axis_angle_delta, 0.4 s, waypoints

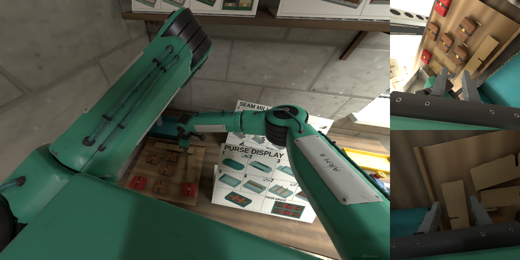R 511 190 902, 4 1 -100, -99 -12 -4, 53. L 515 328 1061, -51 -27 -82, 72 38 -57, 26. Base. Head 17 49. Camera 125 22 1529, 63 20 -75, 29 -96 0

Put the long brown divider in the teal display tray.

right position: 0.2 -0.1 -1.7; rotation: -0.10 1.00 0.00 2.6; gripper: 3.5
left position: 0.3 0.2 -0.1; rotation: -0.61 0.78 0.13 0.2
base: 0.0 0.0 0.0
head: 0.1 0.0
